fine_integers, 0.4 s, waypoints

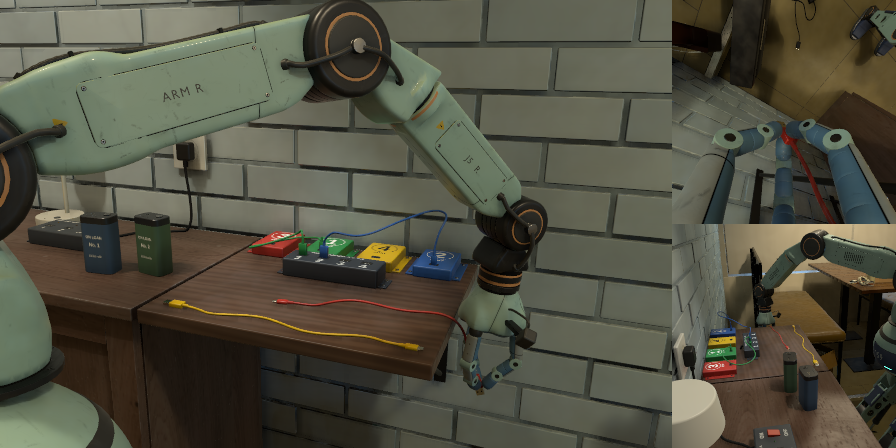R 396 -446 710, 1 9 -100, 5 99 9, 6, tips 0 -11 146, 10 5 146, -10 6 146. Base. Camera -418 -411 1159, 94 22 -26, 23 -97 1
39572,-44643,70978,764,31298,1408,645,0,-1077,14589,979,534,14606,-1033,558,14602,0,0,0

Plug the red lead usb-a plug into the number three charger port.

39528,-44619,70704,764,31292,1398,0,0,-933,14523,579,434,14506,-733,458,14502,-3,3,0
